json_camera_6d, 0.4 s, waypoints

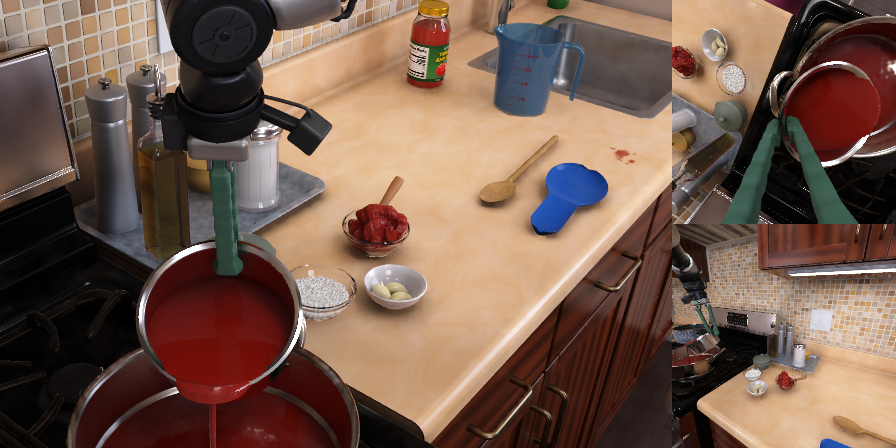R -100 25 785, -5 69 72, 0 72 -70, 5. Camera 1559, 5 -85 -53
{"arm": {"position": [-0.100, 0.025, 0.785], "rotation": [0.999, 0.039, 0.035, -0.004, 0.719, -0.695], "gripper": 0.005}}

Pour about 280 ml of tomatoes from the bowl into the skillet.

{"arm": {"position": [-0.099, 0.023, 0.782], "rotation": [0.999, 0.039, 0.035, -0.004, 0.729, -0.685], "gripper": 0.000}}
